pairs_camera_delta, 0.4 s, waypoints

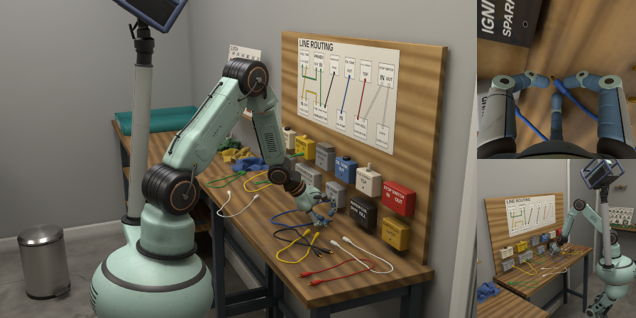R 299 204 1696, 66 67 32, -73 68 8, 25, tips 0 -21 133, 18 10 133, -18 10 132. Base. Camera 714, -2 -96 -29

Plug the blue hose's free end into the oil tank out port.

position x=-4 y=+5 z=+0 rotation rx=-0.3 ry=+0.7 rz=+0.1 grip=-1 thumb thumb_x=+0 thumb_y=+1 thumb_z=+0 index index_x=+0 index_y=+0 index_z=+0 middle middle_x=+0 middle_y=+0 middle_z=+0
